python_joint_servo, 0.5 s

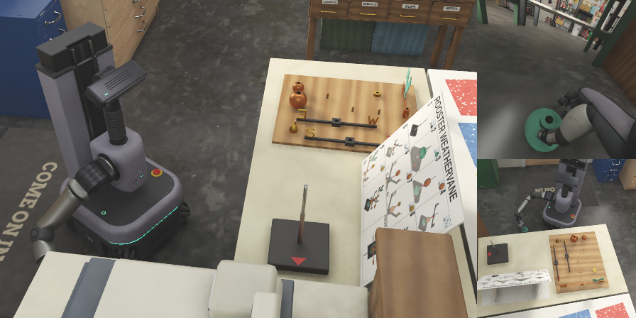R joints 149 129 19 86 -75 -59 -42, 335 -361 42, -12 45 -88, 96 26 0, 29, tips 12 10 104, 13 68 105, 5 36 63, -8 34 56. Torso joints 78. Base. Camera 1358 -885 1799, -46 57 -67, 78 62 -1
arm.servo_j([2.606, 2.255, 0.334, 1.507, -1.309, -1.022, -0.741])
arm.gripper.move(0.029)
arm.move_thumb(0.012, 0.010, 0.104)
arm.move_index(0.013, 0.068, 0.105)
arm.move_middle(0.005, 0.036, 0.063)
arm.move_ring(-0.008, 0.034, 0.056)
torso.move(0.078)
base.move(0.000, 0.000, 0.000)

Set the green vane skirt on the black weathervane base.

arm.servo_j([2.637, 2.271, 0.297, 1.470, -1.317, -1.009, -0.765])
arm.gripper.move(0.025)
arm.move_thumb(0.012, 0.015, 0.104)
arm.move_index(0.012, 0.064, 0.105)
arm.move_middle(0.005, 0.036, 0.062)
arm.move_ring(-0.008, 0.034, 0.055)
base.move(0.000, 0.000, -0.001)
